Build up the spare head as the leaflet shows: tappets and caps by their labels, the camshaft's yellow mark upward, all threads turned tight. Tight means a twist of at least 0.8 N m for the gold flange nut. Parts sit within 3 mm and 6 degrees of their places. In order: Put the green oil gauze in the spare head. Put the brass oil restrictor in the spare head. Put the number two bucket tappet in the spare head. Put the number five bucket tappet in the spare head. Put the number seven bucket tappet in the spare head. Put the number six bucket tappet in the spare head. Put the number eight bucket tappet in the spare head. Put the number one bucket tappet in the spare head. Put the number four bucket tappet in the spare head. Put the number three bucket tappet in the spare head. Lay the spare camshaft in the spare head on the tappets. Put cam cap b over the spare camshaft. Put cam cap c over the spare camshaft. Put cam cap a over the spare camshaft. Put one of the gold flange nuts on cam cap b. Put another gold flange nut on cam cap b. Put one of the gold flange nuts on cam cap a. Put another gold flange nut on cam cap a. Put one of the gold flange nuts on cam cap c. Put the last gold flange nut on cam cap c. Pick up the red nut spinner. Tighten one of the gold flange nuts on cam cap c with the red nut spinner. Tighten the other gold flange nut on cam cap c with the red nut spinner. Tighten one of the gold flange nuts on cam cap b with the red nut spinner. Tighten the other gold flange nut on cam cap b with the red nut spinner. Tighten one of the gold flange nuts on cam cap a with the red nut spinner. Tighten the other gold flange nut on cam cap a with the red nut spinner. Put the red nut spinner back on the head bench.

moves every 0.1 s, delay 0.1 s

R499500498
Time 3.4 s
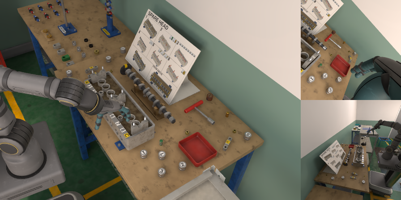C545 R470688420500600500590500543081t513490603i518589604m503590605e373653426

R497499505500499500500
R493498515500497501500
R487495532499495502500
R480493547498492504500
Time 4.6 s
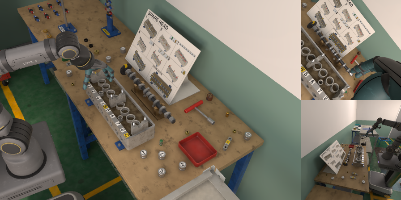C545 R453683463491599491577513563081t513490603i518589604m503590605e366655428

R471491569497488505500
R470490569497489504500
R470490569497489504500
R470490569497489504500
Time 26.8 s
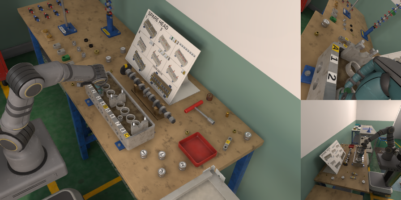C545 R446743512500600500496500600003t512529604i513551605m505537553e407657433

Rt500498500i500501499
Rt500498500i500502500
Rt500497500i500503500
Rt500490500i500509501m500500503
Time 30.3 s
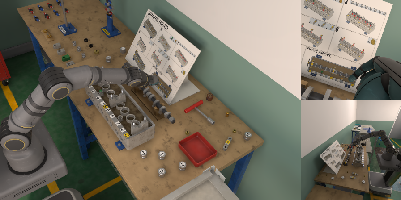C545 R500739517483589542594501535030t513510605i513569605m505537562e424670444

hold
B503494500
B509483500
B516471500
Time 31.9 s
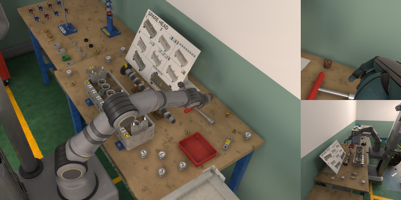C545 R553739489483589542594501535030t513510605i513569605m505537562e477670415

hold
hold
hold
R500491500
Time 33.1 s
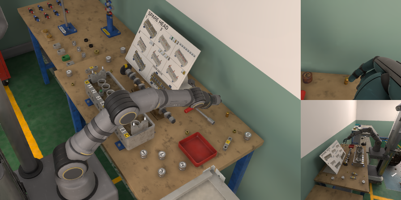C545 R565738488495584554600501509030t513510605i513569605m505537562e478672420

R537529500509525499500
R535531502509525498500
R534531503509525498500
R532532506509525497500
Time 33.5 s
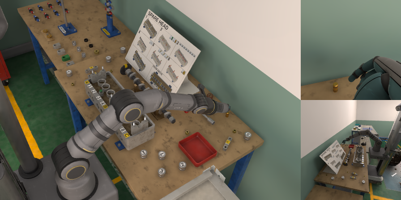C545 R577747488510578561598501482030t513510605i513569605m505537562e481680428

R529531509508524496500
R522527512507520496500
R515521514505514496500
R508513511503508497500
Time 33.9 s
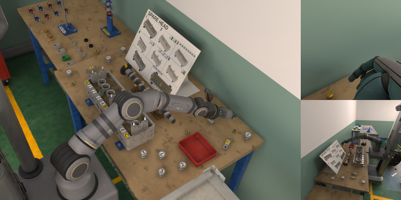C545 R587757490528573563591501459030t513510605i513569605m505537562e481693442

R504507507
hold
hold
hold
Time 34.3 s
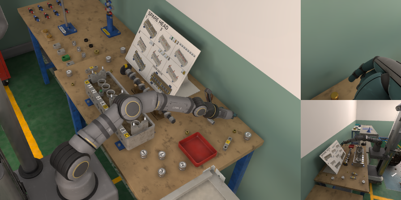C545 R588759493532571563589500454030t513510605i513569605m505537562e480701447

hold
hold
hold
R500500498
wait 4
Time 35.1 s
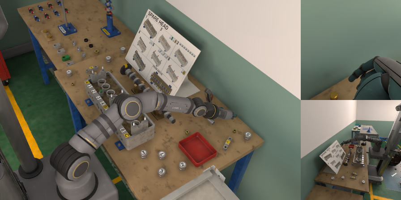C545 R588759492532571563589500454030t513510605i513569605m505537562e480701447

R503506505t500506500i499494501
R505512510t500511500i499489501
R507516514t500512500i500488500
R506516514t500504499i500496499
R504511510t500509498i501492498m500500498
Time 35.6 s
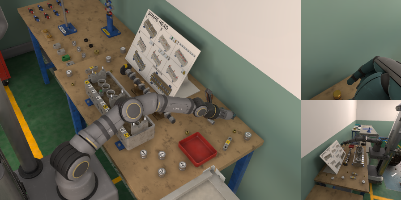C545 R590762495532571563589500454018t513518605i512560606m505537562e481706448

Rt500502500i500498500m500499500
Rt500503500i500496500m500500499
Rt501504499i501494499m500500498
Rt501500500i500499500m500500501
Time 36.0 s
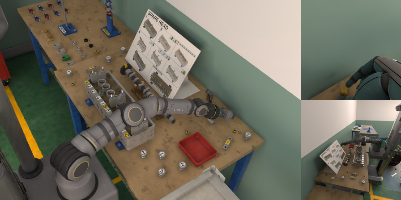C545 R591765497532571563589500454010t513523604i513555605m505536562e482711448

Rt500499500i500502500
Rm500500502
Rt500502501i500498501
Rt500504500
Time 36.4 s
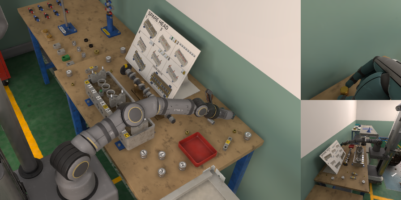C545 R591765497532571563589500454009t513524604i513555605m505536562e482711448

Rt500504500i500496500
Rt499505500i500493500
Ri500494500
Rt500501500i500498499
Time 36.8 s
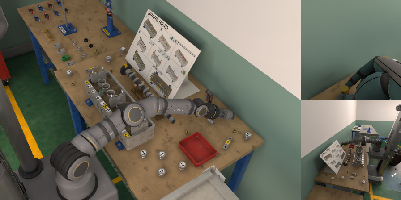C545 R591765497532571563589500454004t513527605i513551606m505536562e482711448

Rt501505498i501495497m500500499
Rt501507497i501494497m500500497
Rt501509498i501493498
Rt501508498m500500497
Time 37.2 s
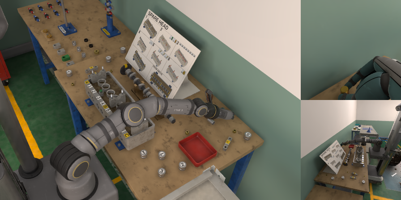C545 R591765497532571563589500454003t513527604i513550605m505537561e482711448

Rm500500497
hold
hold
Ri502491497m500500497
Rt501508497e498502502
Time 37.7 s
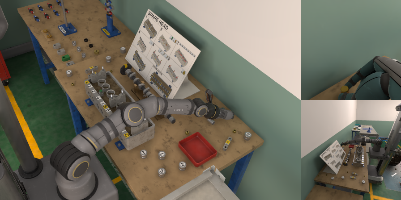C545 R591765497532571563589500454003t513528604i513550606m506537558e482711448

Re496506505
Rm500500498e494509507
Re493512508
R500499499e492513508
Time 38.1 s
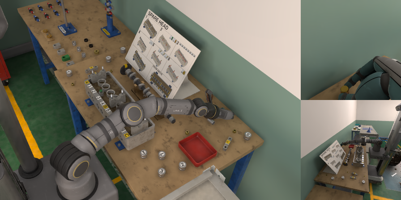C545 R591765497532571563589500454003t513528604i514550605m506537555e481714450

Rm500501499e492515508
hold
Re495518505
Re496515503
